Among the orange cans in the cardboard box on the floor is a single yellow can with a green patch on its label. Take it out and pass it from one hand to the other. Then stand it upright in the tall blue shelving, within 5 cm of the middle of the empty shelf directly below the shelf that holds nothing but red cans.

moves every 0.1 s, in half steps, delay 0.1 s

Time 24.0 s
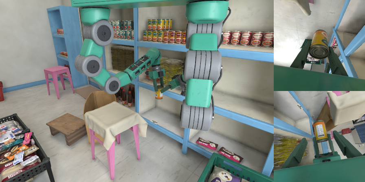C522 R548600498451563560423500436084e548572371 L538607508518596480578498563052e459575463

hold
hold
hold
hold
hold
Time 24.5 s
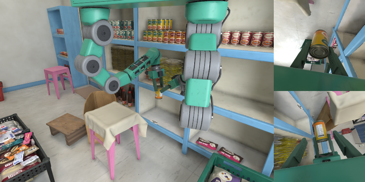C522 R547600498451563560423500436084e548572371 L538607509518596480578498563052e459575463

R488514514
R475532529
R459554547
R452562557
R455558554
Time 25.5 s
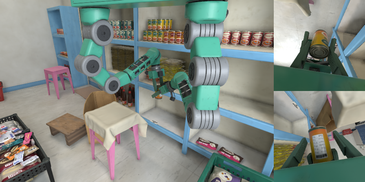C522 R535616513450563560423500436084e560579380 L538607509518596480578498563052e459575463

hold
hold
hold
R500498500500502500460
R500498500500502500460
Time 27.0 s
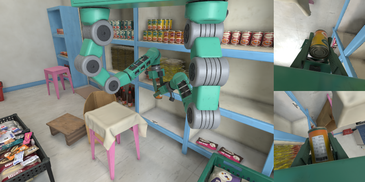C522 R535616513451563560422500437052e560579381 L538607509518596480578498563052e459575463

hold
hold
L500500500500500500526
hold
hold
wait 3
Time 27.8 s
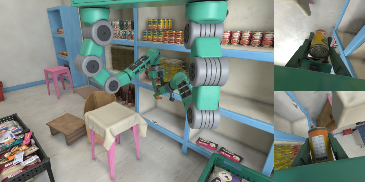C522 R535617513451563560422500437052e560579381 L538606509518596480578498563068e459575463

hold
hold
R505498496500502500500 L499498502
R515498489500506500500 L497494505
R532500476500512500500 L494488508
R549500461500520500500 L492482511
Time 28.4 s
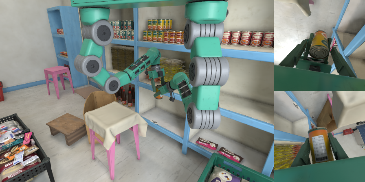C522 R536616512452563561422500438052e560579379 L537606509518596480578498563078e459575463

R571500445500530500500 L488474514
R591498430500538500500 L483466520
R605498418500544500500 L481460523
R611496412500546500500e392430428 L479458527e498454503
R610496411501546498500 L479458527
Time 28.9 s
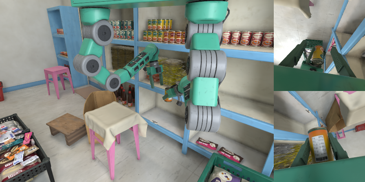C522 R553616499467563570409499458052e549568363 L534600513518596480578498563078e460572464

R608496413501546498500 L477460525
R606498416500544500500 L480460525
R605496425500542500500 L483462524
R606498430500542500500e402476573 L485466524e498460503
R614498436500546500500e390496655 L490478517
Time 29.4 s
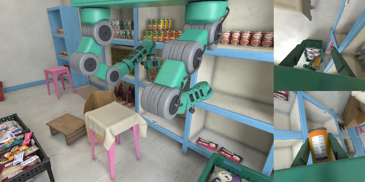C522 R578615478494563578400499493052e513553366 L530590519518596480578498563078e460562466

R630498438501546498500
R648496443503550500500 L500498500
R656500463500552500500
R653500488500550500500
R649502508498548499500
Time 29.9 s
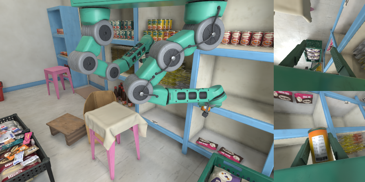C522 R607615465524563574405499531052e500558398 L528587521518596480578498563078e460558466

R643500530498544499500
R636498547498540499500
R634496560501536498500
R630498565501532498500
R624498571501526498500
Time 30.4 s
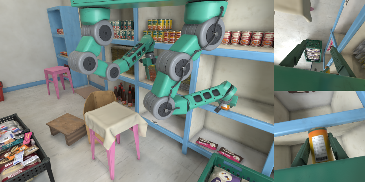C522 R639616471547563561421499561052e523575395 L528587521518596480578498563078e460558466

R615500577500520500500
R598500579
R579502575
R559508562
R541516546
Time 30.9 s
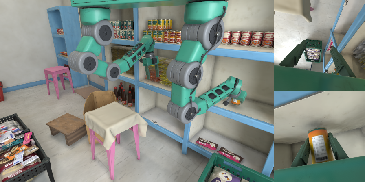C522 R665617487555563555430499572052e549585405 L528587521518596480578498563078e460558466

R527520531
R515518520
R506510512
hold
hold
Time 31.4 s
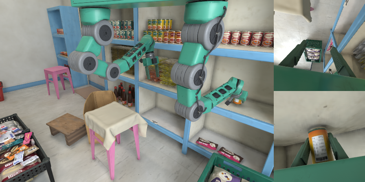C522 R671621494555563555430499571052e557586410 L528587521518596480578498563078e460558466

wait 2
R502502501
R502506501
R500510500500500497500
R500510500
R500510500
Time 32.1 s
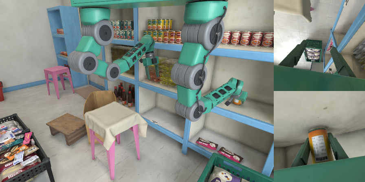C522 R671622494555563555430499571052e557586410 L528587521518596480578498563078e460558466

R500500500
hold
hold
hold
hold
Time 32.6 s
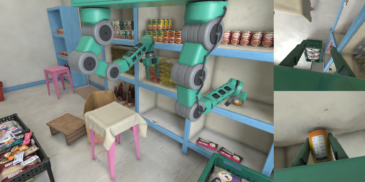C522 R671622494556563555430500571052e557587410 L528587521518596480578498563078e460558466

hold
R500500500500500500524
hold
hold
hold
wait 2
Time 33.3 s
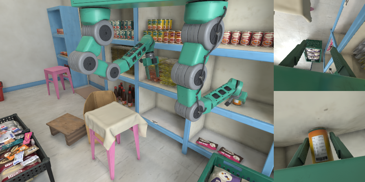C522 R671622494556563555430500571067e557586410 L528587521518596480578498563078e460558466

hold
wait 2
R493492495
R484482484
R469466468
R455456453
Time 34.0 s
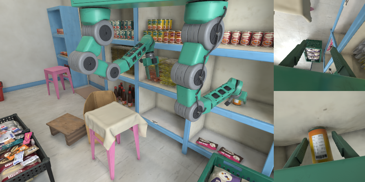C522 R670620493556563555430500571076e556586409 L528587521518596480578498563078e460558466

R441446441
R430442433
R424442427
R419446423
R429456430
